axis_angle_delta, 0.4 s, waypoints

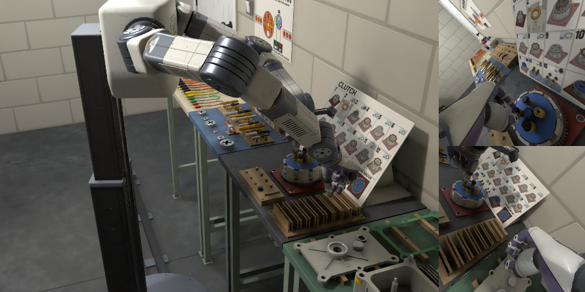R 567 -297 1021, 0 0 -100, 71 70 0, 10, tips 15 34 124, 23 59 125, 6 59 126, -10 40 66, -21 39 59. L 506 28 979, -1 0 -100, 3 -100 0, 1, tips 15 -35 124, 16 -59 125, 6 -43 74, -10 -40 65, -21 -39 59. Base. Camera 290 -1412 1746, -2 89 -46, 100 1 -2

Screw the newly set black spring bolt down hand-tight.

right position: 0.0 0.0 0.0; rotation: 0.57 -0.82 0.00 0.4; thumb: 0.0 0.0 0.0; ring: 0.0 0.0 0.0; little: 0.1 0.0 -0.1
left position: 0.0 0.0 0.1; rotation: -0.01 0.01 -1.00 35.3; gripper: 0.0; thumb: 0.2 -1.8 -0.7; index: 0.3 1.9 -0.8; middle: 0.0 0.0 -0.5; ring: 0.0 0.0 -0.5; little: 0.1 -0.1 -0.4
base: 0.0 0.0 0.0
